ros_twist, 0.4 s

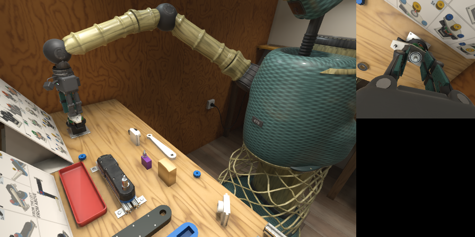R 926 -317 113, 0 -1 -100, 50 -86 1, 37. Base. Camera 814 501 485, -37 -79 -49, -92 40 4

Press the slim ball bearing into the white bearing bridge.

twist: {linear: {x: -0.001, y: -0.001, z: -0.001}, angular: {x: 0.00, y: 0.00, z: 0.00}}
gripper: {position: 0.012}
cmd_vel: {linear: {x: 0.000, y: 0.000}, angular: {z: 0.000}}
